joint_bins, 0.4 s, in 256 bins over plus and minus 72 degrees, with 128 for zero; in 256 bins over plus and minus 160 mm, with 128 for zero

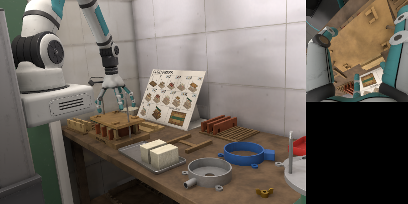R joints -29 26 121 0 33 34, 450 219 152, 0 0 -100, 100 -8 0, 146, tips 0 -81 146, 113 -37 129, 47 66 146, -48 66 147, -113 -37 129. Torso joints 754. Base. Camera -243 -822 423, 65 73 -21, 73 -68 -9

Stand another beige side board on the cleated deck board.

119 112 136 129 137 105 190 128 134 128 128 128 128 121 119 128 135 119 128 128 128 128 128 128 128 128
